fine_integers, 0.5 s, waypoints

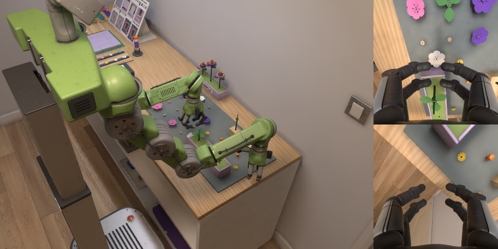R 547 -358 85, 0 0 -100, 72 69 0, 40, tips 18 -28 147, 18 28 146, -18 28 147, -18 -28 146. L 497 11 95, -1 0 -100, 99 -16 -1, 16, tips 18 16 131, 18 -16 131, -18 -16 131, -18 16 131. Base. Camera -178 -898 1180, 42 59 -69, 82 -57 0
54664,-35794,8537,12276,28916,-41,3980,1828,-2768,14656,1842,2811,14634,-1842,2805,14652,-1842,-2803,14632,49699,1128,9460,-23909,-20249,71,1557,1844,1597,13077,1842,-1559,13066,-1842,-1560,13064,-1842,1575,13054,0,0,0

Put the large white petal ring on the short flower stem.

54669,-35834,8515,12276,28917,-34,3914,1828,-2707,14654,1842,2817,14629,-1842,2811,14646,-1842,-2811,14627,49743,963,3999,-24157,-20072,0,4745,1843,3297,13276,1842,-3376,13372,-1842,-3376,13367,-1842,3391,13357,15,7,-2
